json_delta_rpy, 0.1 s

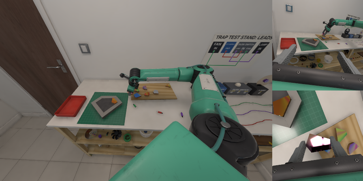R 591 -357 964, 39 -7 -92, 56 -77 30, 64. L 364 392 1134, 43 -90 -7, -90 -43 2, 110. Base. Head -37 41. Camera 120 -51 1455, 60 -46 -66, -61 -79 0

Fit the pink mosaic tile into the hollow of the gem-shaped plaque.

{"right": {"position": {"x": 12.7, "y": 24.4, "z": -3.3}, "rotation": {"roll": 2.9, "pitch": 0.8, "yaw": 3.1}, "grip": 0.48}, "left": {"position": {"x": 0.0, "y": 0.4, "z": -0.2}}}
